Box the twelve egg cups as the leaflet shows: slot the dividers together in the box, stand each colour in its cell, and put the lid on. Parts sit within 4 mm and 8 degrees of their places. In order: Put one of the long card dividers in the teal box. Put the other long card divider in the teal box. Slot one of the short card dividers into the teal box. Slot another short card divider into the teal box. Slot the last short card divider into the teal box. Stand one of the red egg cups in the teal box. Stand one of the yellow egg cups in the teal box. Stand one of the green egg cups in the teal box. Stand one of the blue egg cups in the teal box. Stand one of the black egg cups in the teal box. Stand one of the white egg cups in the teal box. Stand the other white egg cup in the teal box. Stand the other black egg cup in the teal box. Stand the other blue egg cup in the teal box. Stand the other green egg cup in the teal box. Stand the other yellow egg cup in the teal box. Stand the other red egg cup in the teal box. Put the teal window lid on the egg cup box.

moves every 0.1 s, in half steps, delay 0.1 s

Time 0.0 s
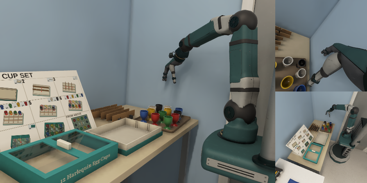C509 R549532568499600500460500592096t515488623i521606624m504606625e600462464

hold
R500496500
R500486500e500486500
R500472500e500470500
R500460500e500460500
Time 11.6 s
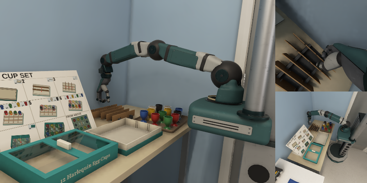C509 R459568559551580468432560543011t516543623i522569598m505571604e524493512

hold
R500500500500500500500
hold
R501500504
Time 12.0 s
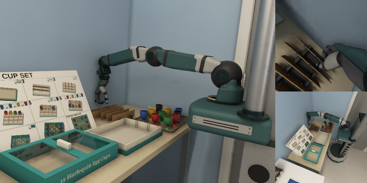C509 R458570559551580468432560542011t516543623i522569598m505571604e523498513

R507498515
R515498523
R519496529
R516494527
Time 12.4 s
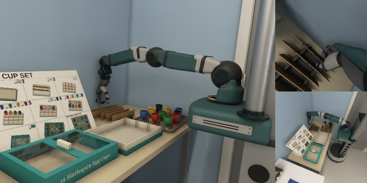C509 R460569562551580468432560542011t516543623i522569598m505571604e524500515

R508496517
hold
R500500502
hold
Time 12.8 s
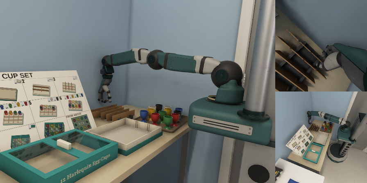C509 R462569565551580469432560542011t516543623i522569598m505571604e524502516

R500502500
R500514498
R501528496
R501538496
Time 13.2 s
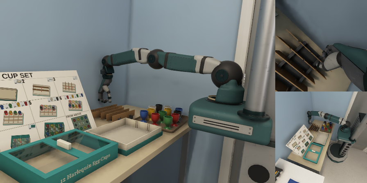C509 R462570565551580469432559542011t516543623i522569598m505571604e525502516

R501536496
R502530498
R502526498
R503518497
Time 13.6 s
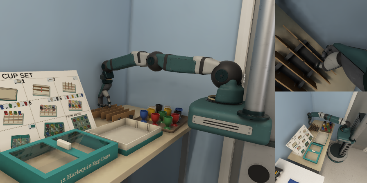C509 R462577564551580468432560542011t516543623i522569598m505571604e524505516

R505508497
hold
hold
hold
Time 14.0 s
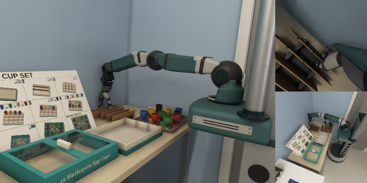C509 R462579564551580468432560542011t516543623i522569598m505570603e524503516

hold
hold
hold
hold
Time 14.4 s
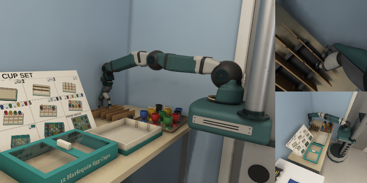C509 R462579564551580468432560542011t516543623i522569598m505570603e524503516

hold
hold
hold
hold
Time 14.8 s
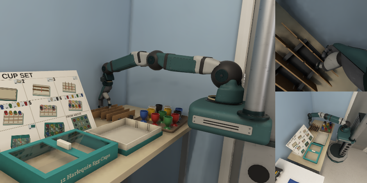C509 R462579564551580468432560542011t516543623i522569598m505570603e524503516

Rt503512495i501497501m499497501
hold
Rt502511495
Rt502508495i500497501
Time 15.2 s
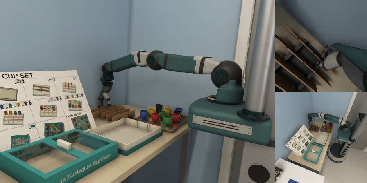C509 R462579564551580468432560542001t518551620i523566599m504568604e524503516

Rt502510494m500499501
R500502500t502512493i499497501
Rt501512493i499497501
Rt501513492
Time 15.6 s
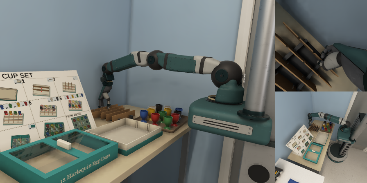C509 R462579564551580469432560542000t519553619i523563601m504568604e524503516

Ri500497501
Rt500513492
hold
hold
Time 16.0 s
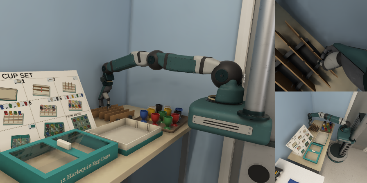C509 R462579564551580469432560542000t519553619i523562601m504568604e524503516

R502494498t499511493
R502484498
R500468500
R500456500t501510494
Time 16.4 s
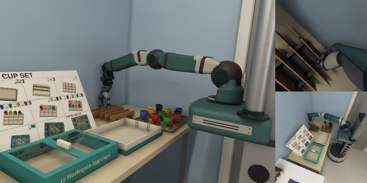C509 R462577564551580468432560542000t518554618i523562601m504567605e525501515

R501450496t502509494
R503454487t503509494i500498500
R510466469
R517480447500504500500t503509495
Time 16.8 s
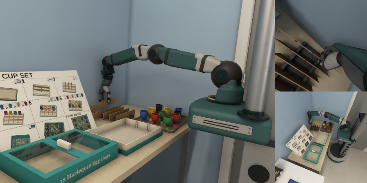C509 R463568563551580468432560542000t518554618i523562601m504568605e525494514

R523490421t503509495
R528498404500504500500
R533502398500504498500
R535504398500504498500
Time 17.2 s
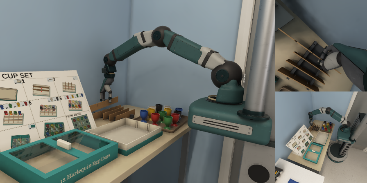C509 R467566547550580467433560544000t518554618i523562601m504568605e529473506

R533504398500504498500
R530504397
R533506398
R538504402t501509494
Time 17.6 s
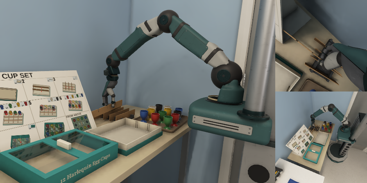C509 R474567525550580466434560545000t519554618i523562601m504567605e533458495

R539502401t499510494
R539500397500498498500
R534498396500496498500t499510494
R533498398500494500500
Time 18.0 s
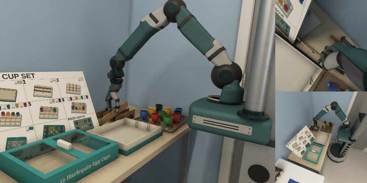C509 R483567500550579466434561545000t519554618i523563601m504567605e539447482

R532498403500494500500t497509495i500497500
R531498411500494498500
R525500435500494498500
R516502460
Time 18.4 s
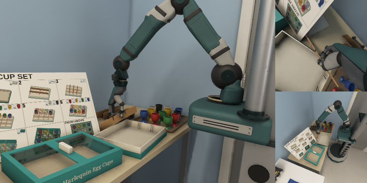C509 R489567482551580468433561542000t520553618i523564601m504567605e542443474

R508502480
R503502493500498498500
hold
R500500502500498500500
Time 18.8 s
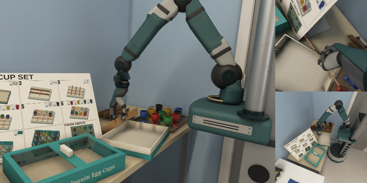C509 R491567476553579469433561541000t519553618i523564601m504567605e543442472

hold
hold
R500498502500504500500
R501498504500510500500
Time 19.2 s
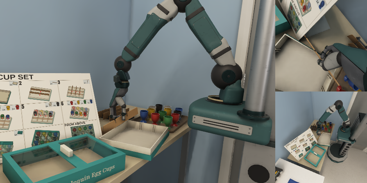C509 R491567477552579469432561541000t519553618i523564601m504567605e543442472

R503496505500520500500
R506494507500526500500
R506492509500524500500t500508496
R508492510500516500500
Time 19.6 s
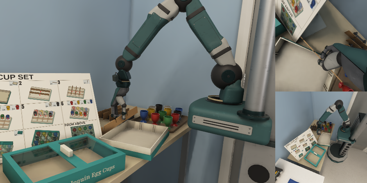C509 R492566478547579461440561551000t518554618i523563601m504567605e544441472

R516492517500508500500t501507496
R523492521
R526488525
R525486527t502507496
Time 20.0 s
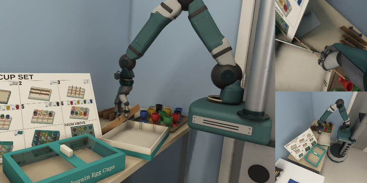C509 R495565481544579458443561555000t518555618i523563601m504567605e547439473

R526486527
R526486525
R528486523
R526488523
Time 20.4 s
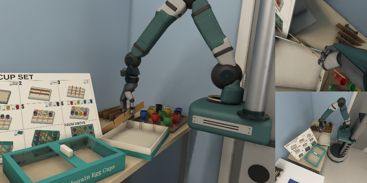C509 R501562487544579458443561555000t519554618i523563601m504568605e553436475

R520484516
R514480507
R508472500
R508468498
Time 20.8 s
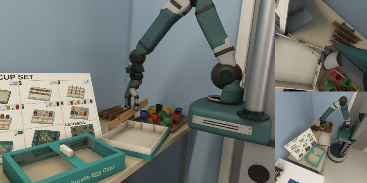C509 R505558490544579458443561555000t519554618i523563601m504568605e558434475

R506472499
R502482498
R500492498
hold
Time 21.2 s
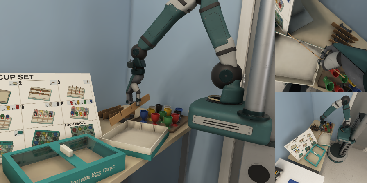C509 R506553489544579458442561555000t519554618i523563601m504568605e561433473

hold
R498500490500498500500
R495502479500492500500
R492504463500484498500
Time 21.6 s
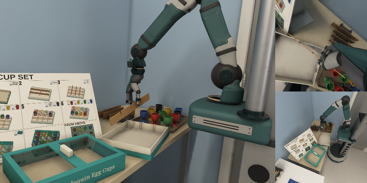C509 R506553488545579459442561554000t519554618i523563601m504568605e561433472

R489506449500478498500
R486508438500474498500
R485508434500472498500
R486506438500472498500
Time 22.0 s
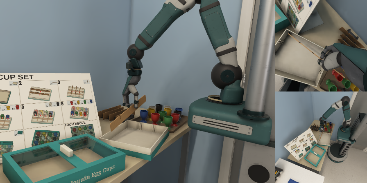C509 R504554476553578467434562543000t519554618i523563601m504568605e558433469

R490506447500476498500
R496510462500484500500
R498514480500492500500
R499520494
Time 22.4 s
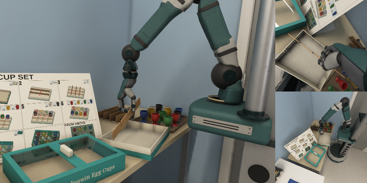C509 R502556466558578475429563532000t519554618i523563601m504568605e555434466

R501526504
R504526507
R504522509
R504522509
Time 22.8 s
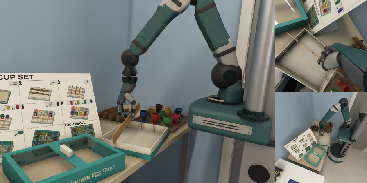C509 R502561467558578476429563532000t519554618i523563601m504568605e552436466

R504522509
R504524509
R504524507
R501524506
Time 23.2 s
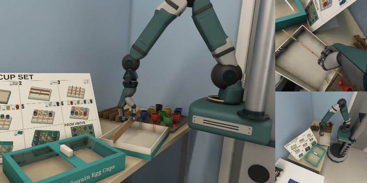C509 R503566469558578475429563532000t519554618i523562601m504568605e548438468

R501522506
R501516504
R500510502
R500500500
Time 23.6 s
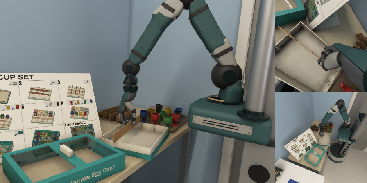C509 R503570470558578475429563532000t519554618i523562600m504568605e545440469

R500492500
R500486502t500507496
R501484504
R504488509t499508496i500498500
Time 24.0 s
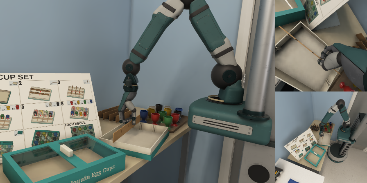C509 R503569470558578475429563532000t519555618i523562601m504568605e547438469

R505494515
R506498517
R505500513
hold
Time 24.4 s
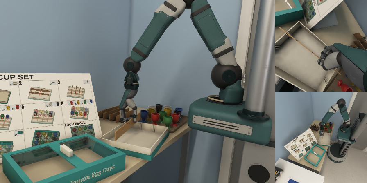C509 R504567473558578475429563532000t519555618i523562601m504568605e548438470

hold
hold
R500502502
R501504506500502500500
R501510506
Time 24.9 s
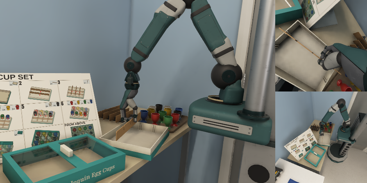C509 R505568474558578475429563532000t519554618i523562601m504568605e548438470

R501514504
R500518502
R500520502
R500520502
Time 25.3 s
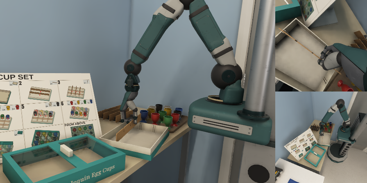C509 R505570475558578475429563532000t519554618i523562601m504568605e546439471

R500518502
R502516500
R502512500
R502508500
